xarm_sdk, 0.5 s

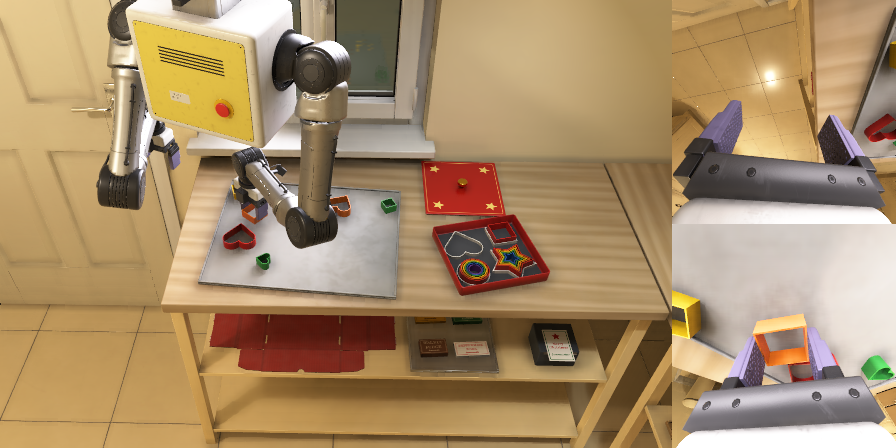R 118 24 52, 0 0 -100, -30 -95 0, 52. L 111 324 148, 0 0 -100, 0 -100 0, 94. Base. Camera -1067 -747 1319, 66 29 -69, 40 -92 0
right.set_servo_cartesian([117.8, 24.1, 51.8, -179.9, 0.3, -17.7])
right.set_gripper_position(473)
left.set_servo_cartesian([111.0, 323.7, 147.9, 180.0, 0.0, 0.0])
left.set_gripper_position(850)
base.move(0.0, 0.0, 0.0)

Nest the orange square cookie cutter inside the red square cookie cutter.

right.set_servo_cartesian([140.1, -49.1, 87.2, -180.2, 0.0, -11.8])
right.set_gripper_position(447)
left.set_servo_cartesian([111.2, 323.8, 148.2, 180.0, 0.0, 0.0])
